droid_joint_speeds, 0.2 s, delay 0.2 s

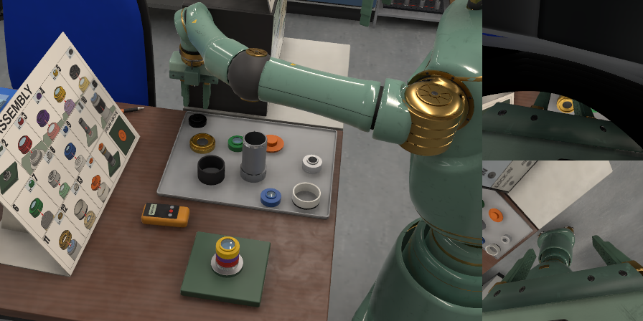R joints 127 45 -82 129 -105 121 -134, 380 -158 263, 0 0 -100, 0 -100 0, 110. L joints 107 17 -105 56 128 -94 0, 664 156 69, 0 0 -100, -92 -40 0, 36. Torso joints 191. Base. Camera -87 1172 1032, 39 -63 -67, -84 -54 3

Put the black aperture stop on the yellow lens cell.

[0.00, 0.00, 0.00, 0.00, 0.00, 0.00, 0.00, 0.00, -0.13, -0.03, 0.00, -0.04, -0.12, 0.12, -0.04, 0.67, 0.000, 0.000, 0.000, 0.00]
